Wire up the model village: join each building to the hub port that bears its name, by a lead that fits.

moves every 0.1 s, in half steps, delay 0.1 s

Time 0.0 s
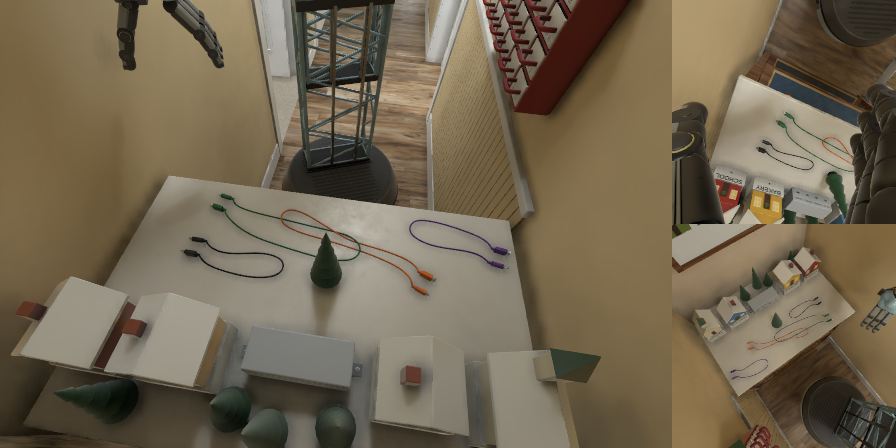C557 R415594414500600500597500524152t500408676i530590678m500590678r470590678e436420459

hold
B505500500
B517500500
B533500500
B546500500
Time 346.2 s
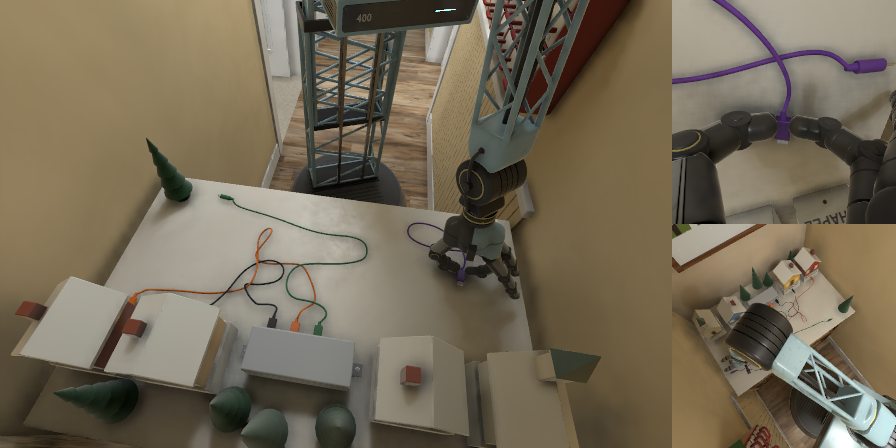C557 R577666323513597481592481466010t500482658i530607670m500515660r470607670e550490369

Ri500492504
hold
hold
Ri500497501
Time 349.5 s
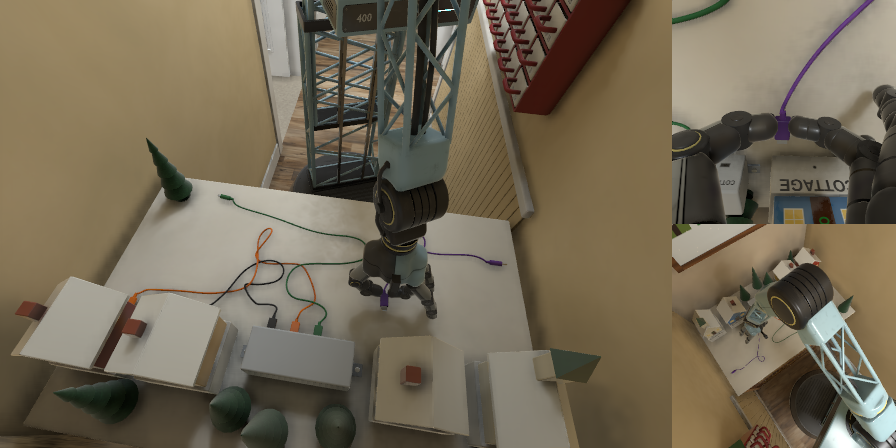C557 R530659306501599485599497488009t500482658i530595676m500514660r470595676e515488368

R424502471500496503500
R440508464
R455512463
R471514464500500503500
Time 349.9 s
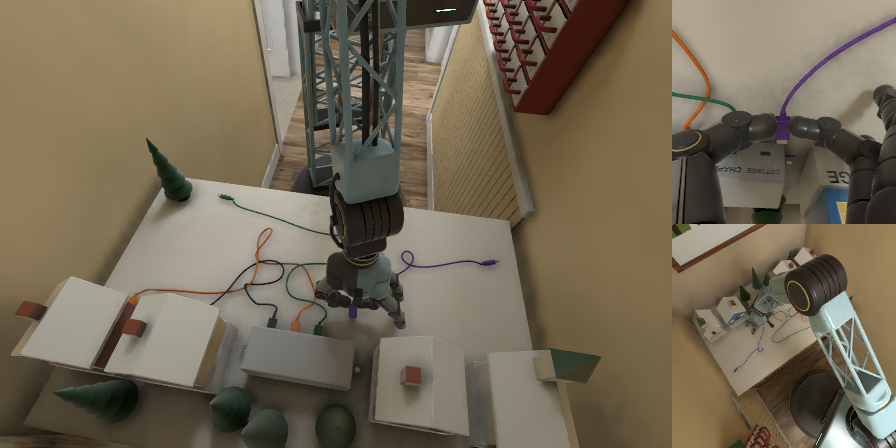C557 R512660299500599486600499492009t500482658i530595676m500514660r470595676e502492368

R481510469
R492506483
hold
R500498500
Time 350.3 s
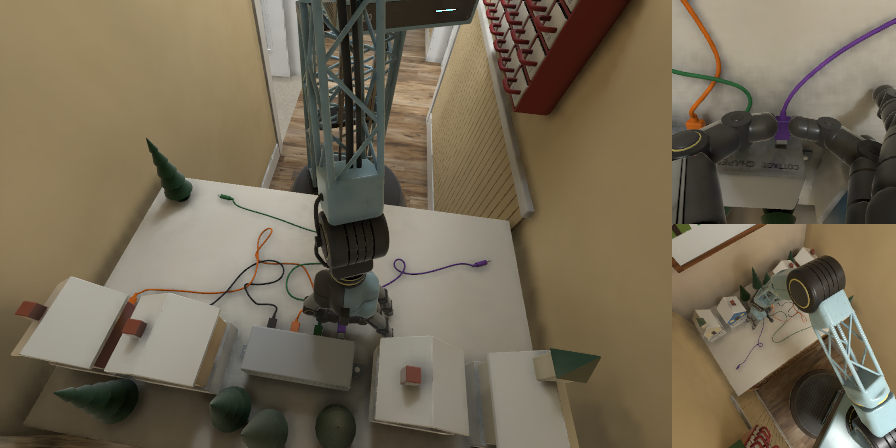C557 R507662293499599486600500492009t500482658i530595676m500514660r470595676e499496366

hold
hold
hold
R500502494500498500500
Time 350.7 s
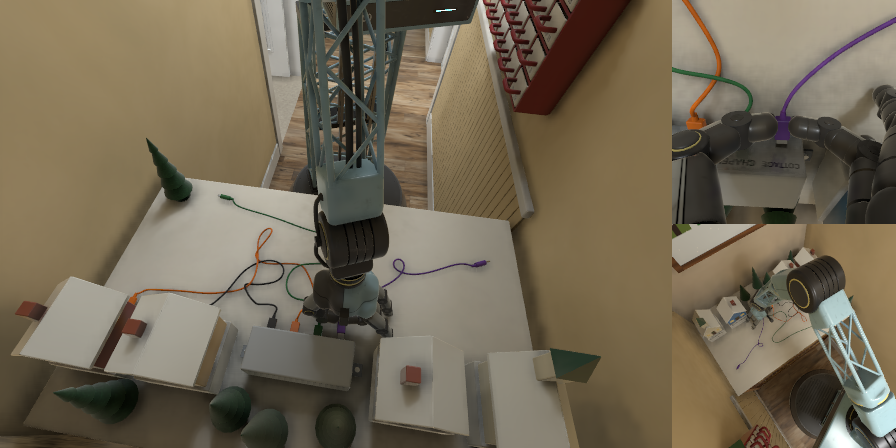C557 R507662293499599486600500492009t500482658i530595676m500514660r470595676e500496366

R500504489
R499504487
R497504491
R500502494
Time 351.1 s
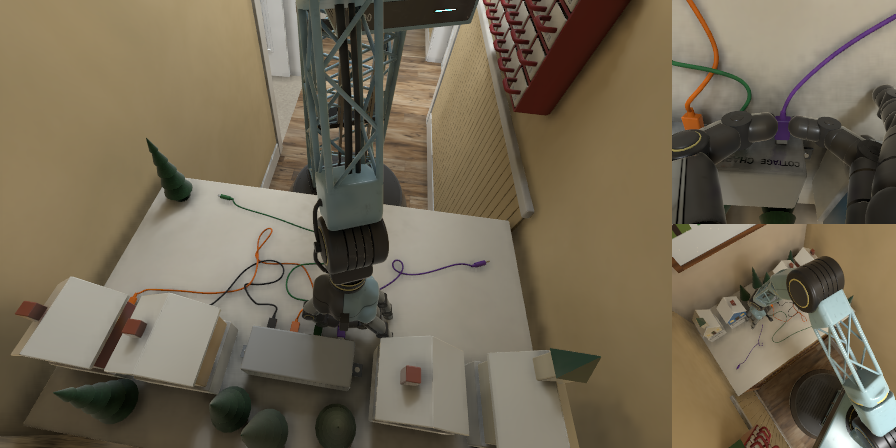C557 R507663291499599486600500492009t500482658i530595676m500514660r470595676e499498365

R501500496
hold
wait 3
R499498499
R500498497
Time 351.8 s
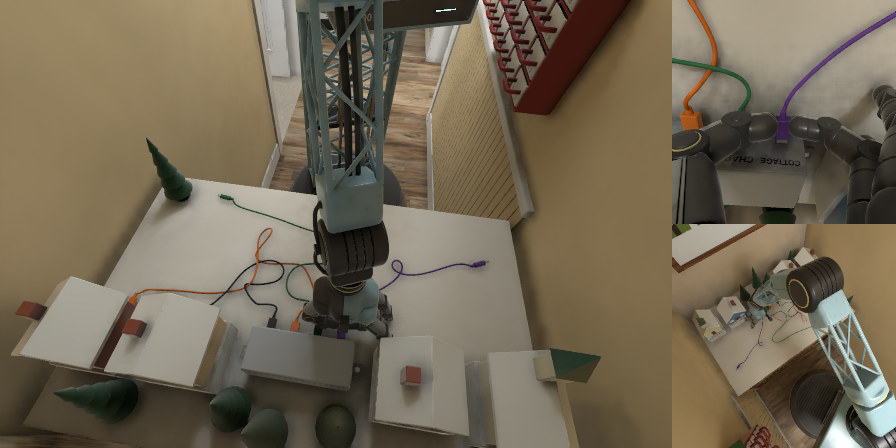C557 R507663290499599486600500492009t500482658i530595676m500514660r470595676e499498365

R499498496
hold
hold
R500500494
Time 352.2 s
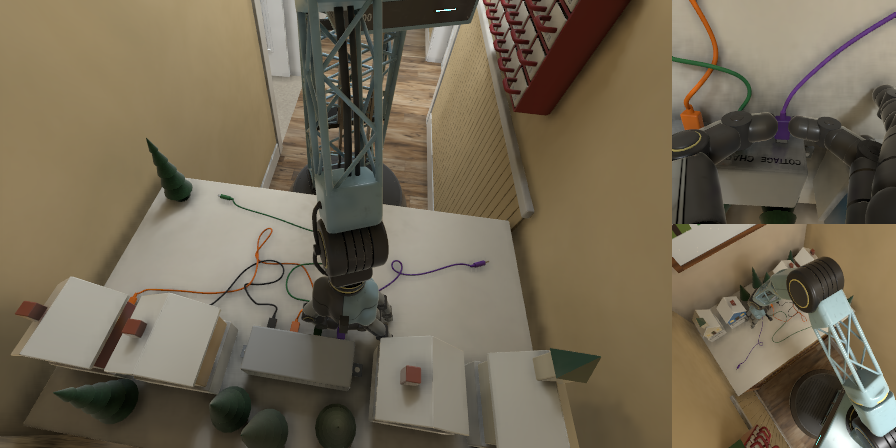C557 R507663290499599486600500492009t500482658i530595676m500514660r470595676e499498365

R500498494500498500500
R500498494
R499498493
hold
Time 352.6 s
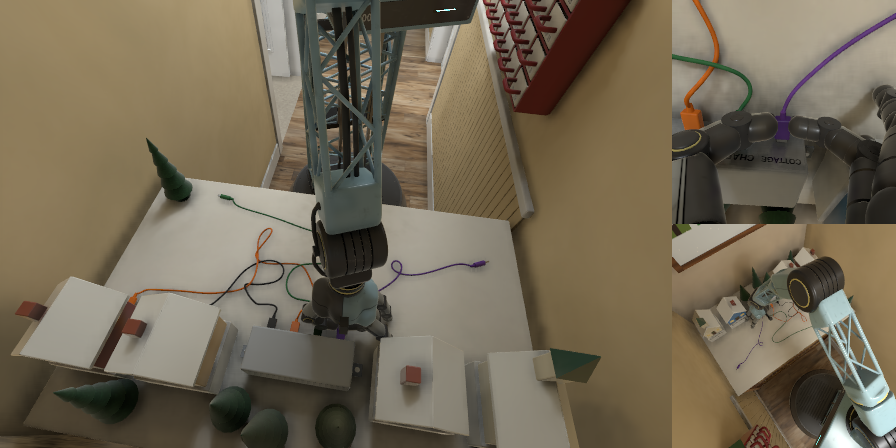C557 R507663290499599486600500493009t500482658i530595676m500514660r470596676e498499365

R500498492499498501500
hold
hold
R500498492499500499500
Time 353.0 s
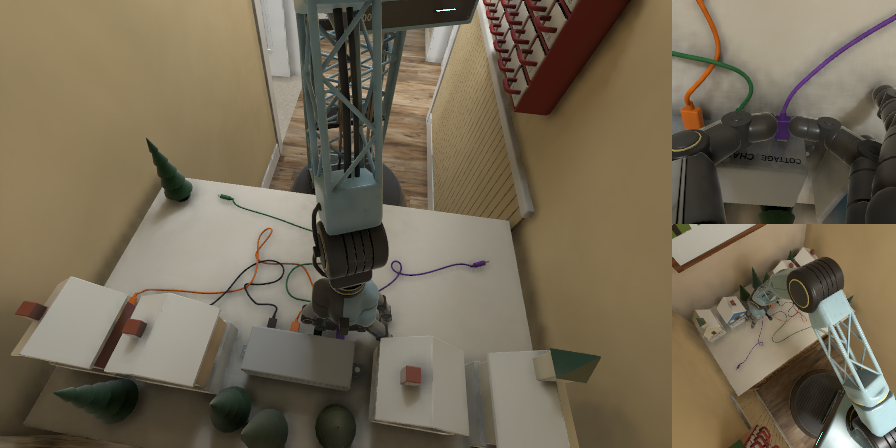C557 R507663289499599486600500494009t500482658i530595676m500514660r470596676e498499365

hold
hold
hold
R502498490499498501500
R500498492499496501500i500499501m500481489r500499501
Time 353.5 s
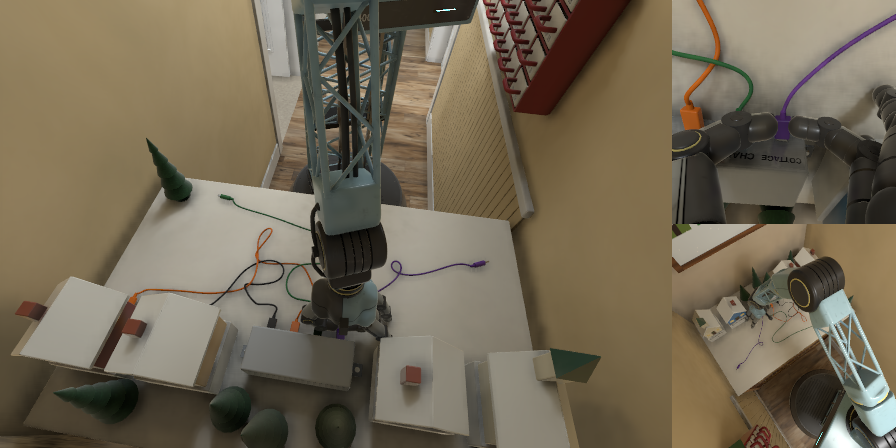C557 R507662289499599486600500495009t500482658i530595676m500514660r470596676e498499365

R499498490
R499500490499498499500
hold
R502498490
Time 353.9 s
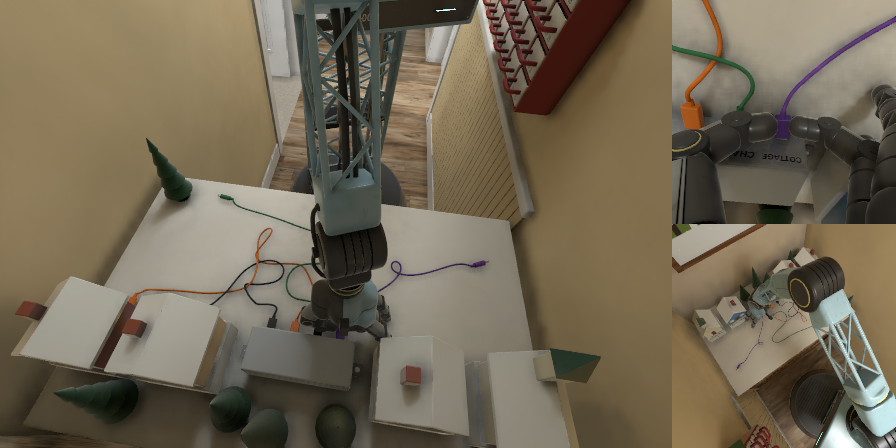C557 R506662289499599486600500497009t500482658i530595677m500514660r470595676e497499365

R501498493500500500500
hold
hold
hold
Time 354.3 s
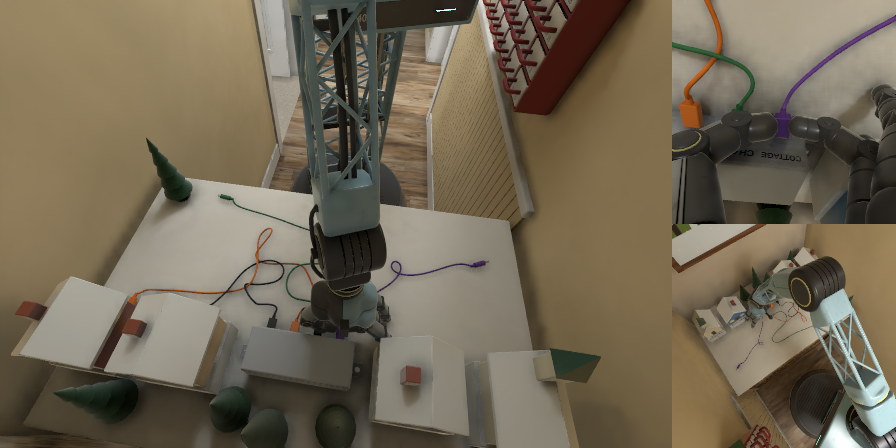C557 R506662289499599486600500498009t500482658i530595677m500514660r470595677e497499365

R500500497t500510494m500486493
R499500501t500503498m500495498
Rt500499500m500501500
R500500503
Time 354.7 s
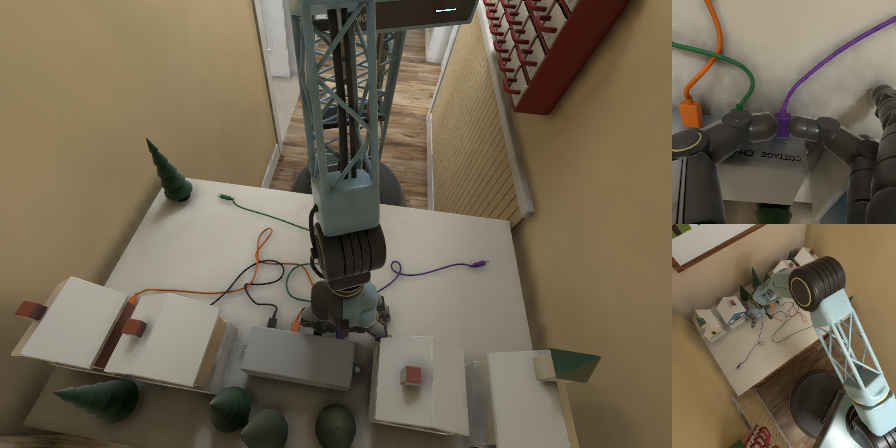C557 R506662288500599486600500498008t500482658i530595677m500513660r470595677e497499365

R503502509500504503500t500498500m500502500
R504504516500506506500t500498500m500502500
R507506518503506509500t500496500i500502499m500504500r500502499
R504504516503508509500t500497500i500507497r500507496
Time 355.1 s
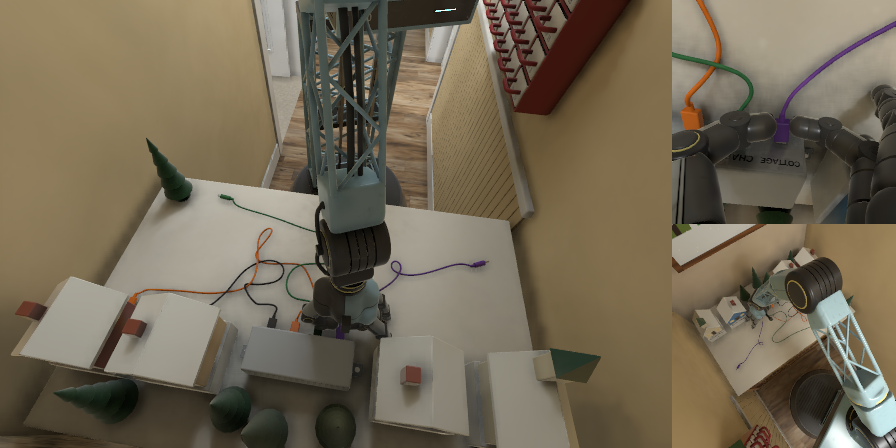C557 R507663290498599486600502496011t500481658i530595677m500515660r470595677e500498365

R503504509501506507500i500507497
Ri500507497
Ri500504498r500502499
Rt500503500i500523482m500498500r500524484
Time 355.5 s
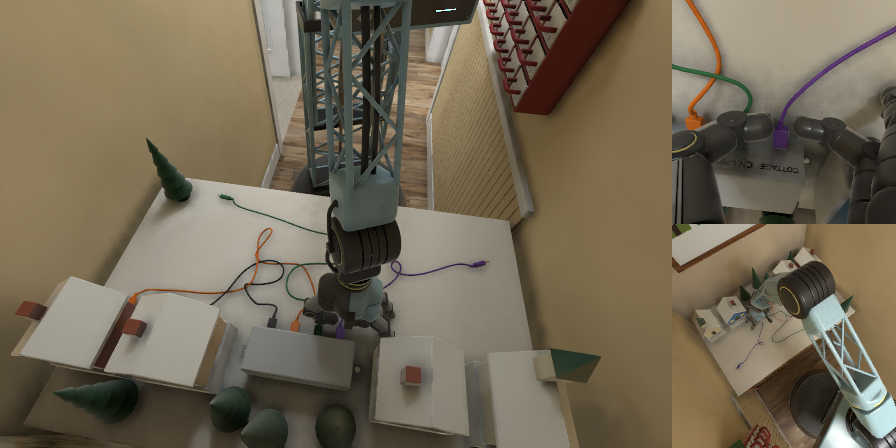C557 R507663292493599487600506492017t500478658i530603673m500518660r470601673e506497364

Rt500506500i500521484m500495500
hold
Rt500501499m500498499
Rt500504497i500497502m500493496r500498502
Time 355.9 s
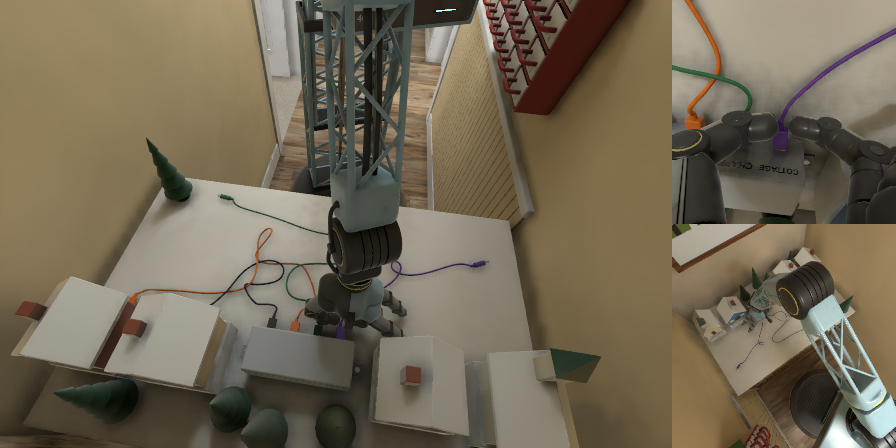C557 R507664292493599487599506492008t500483658i530624657m500514660r470624658e507497364

Rt500502500i500501500m500499500r500501499
Rt500501499i500499501m500496498r500499501
Rt500499501i500502498m500502502r500501499
Rt500500501r500502498
hold
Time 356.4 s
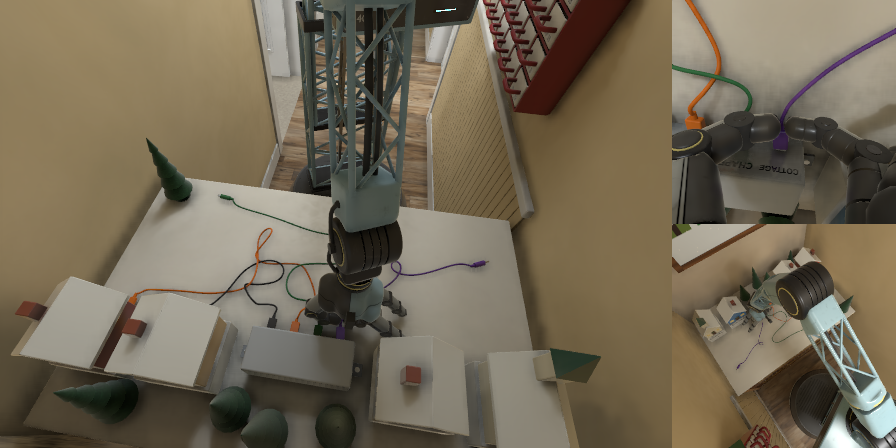C557 R507664292493599487599506492004t500484657i530623658m500511659r470623659e507497364

hold
Rr500503497
R499500493
R499500487
R499500482
R500498480
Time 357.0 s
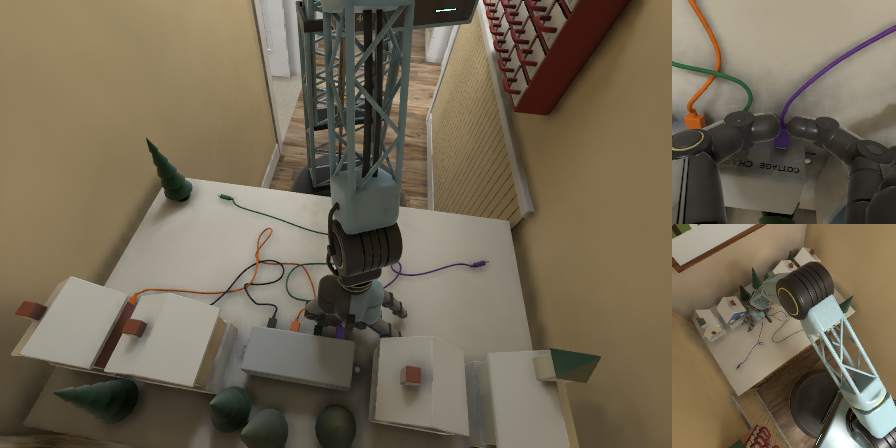C557 R507664291493599487599506492005t500484658i530624657m500513660r470622659e507498363

R503498480
hold
R504496482m500501500
R506496480
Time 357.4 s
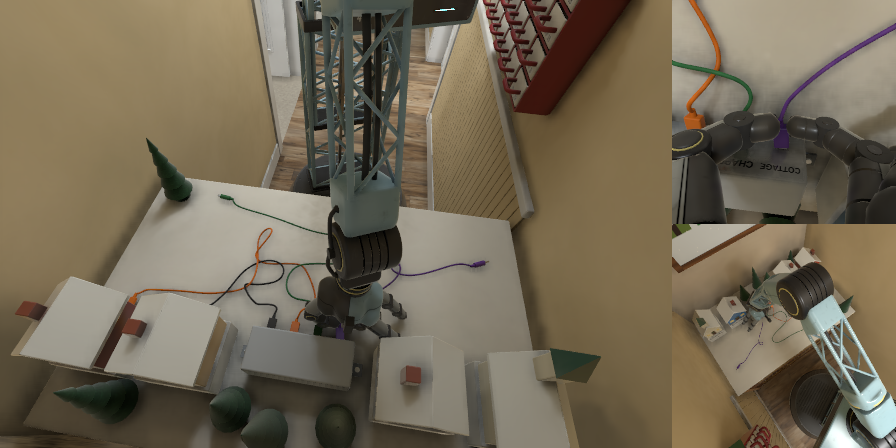C557 R507664291492599488599507491005t500484658i530624657m500513660r470622659e507499363

R506496480t500501500
R506496480
R506496480t500502500
R507496482
